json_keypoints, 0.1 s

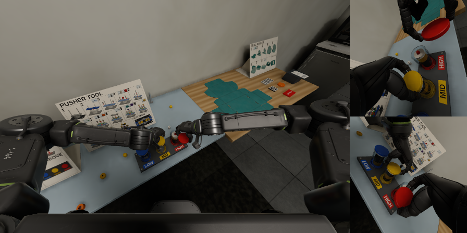R 415 -44 153, 0 0 -100, 64 77 0, 52, tips 13 6 105, 19 71 105, 5 71 105, -9 36 47, -18 35 43. L 422 79 108, 0 0 -100, -94 34 0, 52, tips 12 -5 104, 20 -69 105, 5 -70 105, -8 -36 47, -18 -35 42. Base. Head 0 50. Camera 130 -1 652, 64 0 -77, 0 -100 0
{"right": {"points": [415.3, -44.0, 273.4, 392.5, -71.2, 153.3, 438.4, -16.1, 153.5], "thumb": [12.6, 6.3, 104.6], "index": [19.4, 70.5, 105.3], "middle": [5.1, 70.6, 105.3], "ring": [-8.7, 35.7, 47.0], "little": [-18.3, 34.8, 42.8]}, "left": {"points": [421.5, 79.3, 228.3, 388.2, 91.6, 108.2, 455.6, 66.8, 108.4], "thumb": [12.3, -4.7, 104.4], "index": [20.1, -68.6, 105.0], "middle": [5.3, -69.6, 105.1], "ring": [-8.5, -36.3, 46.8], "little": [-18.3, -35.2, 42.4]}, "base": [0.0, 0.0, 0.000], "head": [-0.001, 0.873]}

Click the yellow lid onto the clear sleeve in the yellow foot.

{"right": {"points": [415.4, -43.7, 273.6, 397.4, -65.5, 153.6, 433.8, -21.6, 153.7], "thumb": [13.7, 23.5, 103.4], "index": [18.1, 61.8, 104.6], "middle": [4.9, 62.2, 104.0], "ring": [-9.0, 35.2, 46.8], "little": [-17.9, 34.9, 42.7]}, "left": {"points": [421.8, 79.7, 231.5, 395.4, 89.5, 111.4, 449.1, 69.8, 111.6], "thumb": [12.6, -19.8, 103.6], "index": [19.1, -60.5, 104.3], "middle": [5.5, -62.4, 104.1], "ring": [-8.7, -35.7, 46.4], "little": [-18.0, -35.2, 42.3]}, "base": [0.0, 0.1, 0.000]}
